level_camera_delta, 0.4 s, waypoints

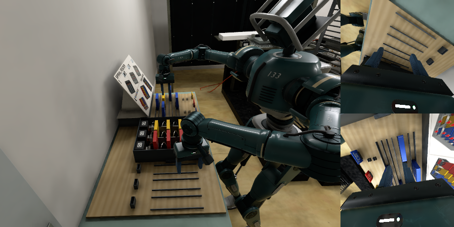R -51 505 1010, 1 100 -1, -100 1 -1, 29. L 45 529 440, -4 100 5, -96 -2 -26, 72. Base. Camera 678, -3 55 84, 100 5 0

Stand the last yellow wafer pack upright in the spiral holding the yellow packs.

R477510585501501500504 L500500500500500500499 B500500500
